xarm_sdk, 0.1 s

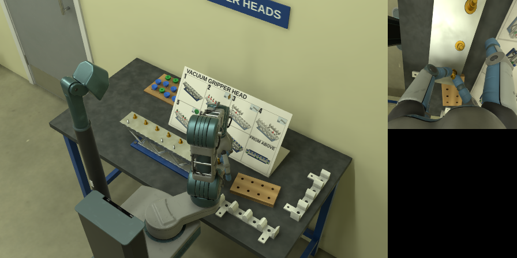R 423 11 129, 0 0 -100, 85 -53 0, 7, tips 0 -13 158, 100 0 155, 0 13 157, -99 0 155. Base. Camera -600 -693 1579, 54 44 -71, 61 -80 -3
arm.set_servo_cartesian([422.8, 11.3, 128.9, 179.9, -0.1, 58.2])
arm.set_gripper_position(37)
arm.move_thumb(0.0, -12.8, 157.6)
arm.move_index(99.9, 0.0, 154.9)
arm.move_middle(0.0, 13.1, 157.5)
arm.move_ring(-99.4, 0.0, 154.7)
base.move(0.0, 0.0, 0.0)

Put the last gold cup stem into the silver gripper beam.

arm.set_servo_cartesian([422.7, 11.3, 129.1, 179.9, -0.1, 58.2])
arm.set_gripper_position(36)
arm.move_thumb(0.0, -14.4, 157.7)
arm.move_index(100.0, 0.0, 154.8)
arm.move_middle(0.0, 13.7, 157.5)
arm.move_ring(-99.5, 0.0, 154.6)
base.move(0.1, 0.0, 0.0)
